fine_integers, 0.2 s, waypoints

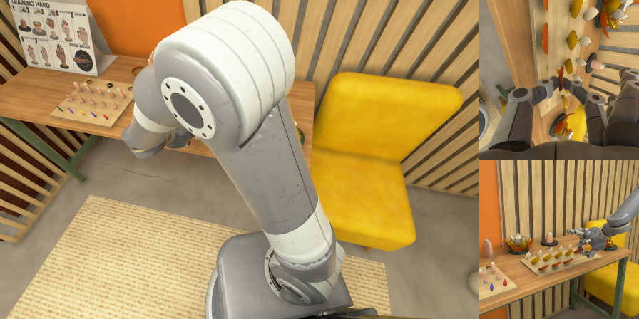R 575 222 92, 68 -33 -65, 59 -29 76, 0, tips 0 -10 175, 30 112 166, 0 9 177, -30 113 166. Base. Head -10 56. Camera 10 145 681, 55 -10 -83, -17 -98 0
57496,22157,9170,19964,12469,5697,0,0,-1049,17537,3034,11243,16629,0,948,17728,-3034,11313,16585,0,0,0,-1746,9758

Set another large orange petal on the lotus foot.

59292,20854,14069,19701,12981,5494,39,0,-161,17116,3034,10443,17129,0,-403,17104,-3034,10513,17085,0,1,-2,-1767,9759
